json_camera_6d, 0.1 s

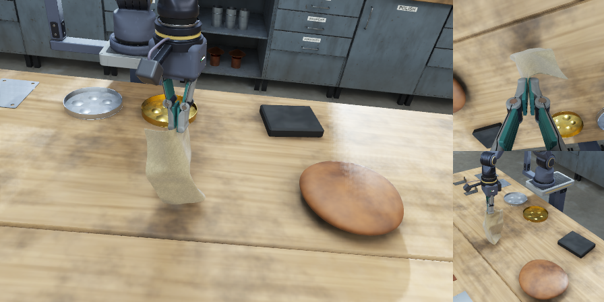R -76 -48 593, -7 82 57, -97 -20 16, 2. Camera 499, 11 -80 -59
{"arm": {"position": [-0.076, -0.048, 0.593], "rotation": [-0.242, 0.544, -0.803, -0.968, -0.196, 0.158], "gripper": 0.002}}

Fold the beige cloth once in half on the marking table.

{"arm": {"position": [-0.113, -0.054, 0.592], "rotation": [-0.229, 0.558, -0.797, -0.968, -0.220, 0.124], "gripper": 0.000}}
